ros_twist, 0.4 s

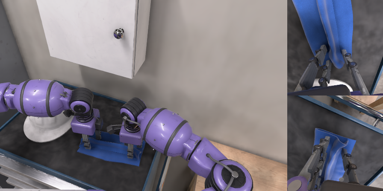R 578 -58 993, 7 1 -100, -98 -17 -7, 43. L 552 120 993, 6 1 -100, -98 -18 -7, 41. Camera 112 -208 1740, 72 19 -67, 33 -94 8

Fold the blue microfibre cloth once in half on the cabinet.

right_twist: {linear: {x: 0.001, y: 0.000, z: -0.002}, angular: {x: 0.00, y: 0.00, z: 0.00}}
right_gripper: {position: 0.001}
left_twist: {linear: {x: 0.000, y: 0.000, z: -0.002}, angular: {x: 0.00, y: 0.00, z: 0.00}}
left_gripper: {position: 0.009}
